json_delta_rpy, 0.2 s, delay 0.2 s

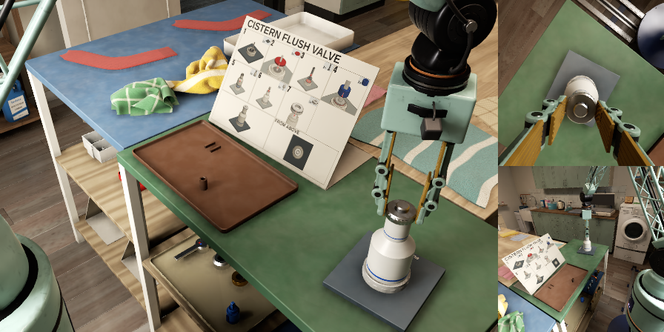R 587 -442 198, 0 0 -100, -35 93 0, 51. Camera -86 -675 793, 60 52 -61, 66 -76 0

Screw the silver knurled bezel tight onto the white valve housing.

{"arm": {"grip": 0.41}}
